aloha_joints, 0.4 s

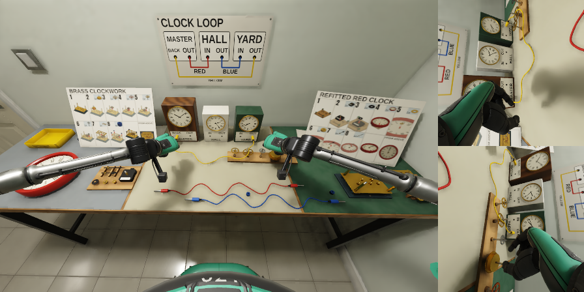R joints 53 62 -72 109 26 -44 6, 545 -241 922, 45 -40 -80, 66 75 0, 12, tips 15 28 124, 15 66 126, 7 44 74, -10 41 66, -21 39 60. L joints 67 61 -88 111 23 -46 18, 535 223 920, 44 41 -80, -68 74 0, 12, tips 15 -27 124, 15 -66 125, 6 -43 74, -10 -41 66, -22 -39 60. Torso joints 330. Base. Head 0 42. Camera 104 0 1389, 71 0 -71, 0 -100 0
[1.164, 1.065, -1.541, 1.940, 0.396, -0.795, 0.312, 0.13, 0.015, -0.027, 0.124, 0.015, -0.066, 0.125, 0.006, -0.043, 0.074, -0.010, -0.041, 0.066, -0.022, -0.039, 0.060, 0.927, 1.074, -1.248, 1.903, 0.454, -0.764, 0.106, 0.12, 0.015, 0.028, 0.124, 0.015, 0.066, 0.126, 0.007, 0.044, 0.074, -0.010, 0.041, 0.066, -0.021, 0.039, 0.060, 0.330, 0.000, 0.000, 0.000, 0.000, 0.737]

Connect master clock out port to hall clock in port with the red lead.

[1.103, 1.025, -1.531, 2.083, 0.237, -1.183, 0.627, 0.13, 0.015, -0.027, 0.124, 0.015, -0.066, 0.125, 0.006, -0.044, 0.074, -0.010, -0.041, 0.066, -0.022, -0.039, 0.060, 0.831, 1.114, -1.201, 2.052, 0.268, -1.044, 0.411, 0.13, 0.015, 0.028, 0.124, 0.015, 0.067, 0.125, 0.006, 0.044, 0.075, -0.010, 0.041, 0.066, -0.021, 0.039, 0.060, 0.330, 0.000, 0.000, 0.000, 0.000, 0.737]
